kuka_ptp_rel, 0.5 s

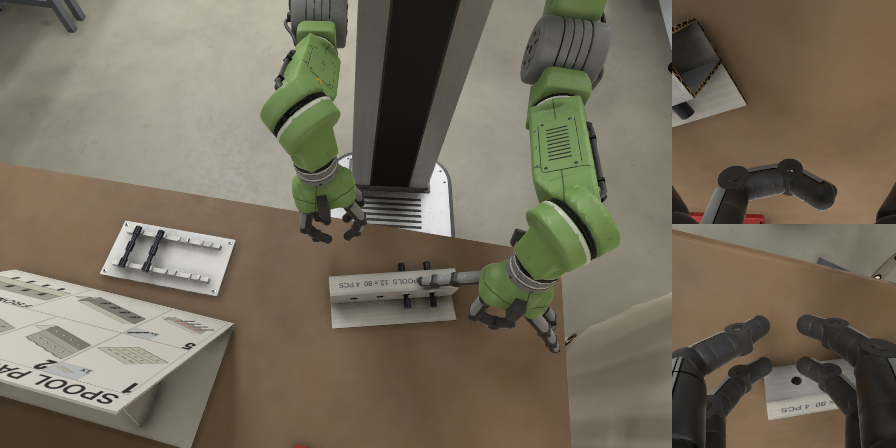R joints -1 -30 57 87 138 137 35, 419 -149 69, 9 17 -98, -14 98 16, 19, tips 19 -17 146, 18 18 147, -18 18 146, -18 -18 147. L joints -10 -7 57 50 148 110 51, 553 98 36, 16 -9 -98, 25 97 -4, 126, tips 18 99 131, 18 -111 121, -18 22 97, -18 103 128. Torso joints 745. Base. Camera 730 -121 692, -45 -4 -89, -7 100 -1

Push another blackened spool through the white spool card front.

R: PTP_REL {A1 15.66, A2 -0.94, A3 0.28, A4 1.86, A5 -0.57, A6 -5.34, A7 -11.43}
R: GRIP(19.8)
L: PTP_REL {A1 0.00, A2 0.08, A3 -0.05, A4 -0.06, A5 0.01, A6 -0.03, A7 0.01}
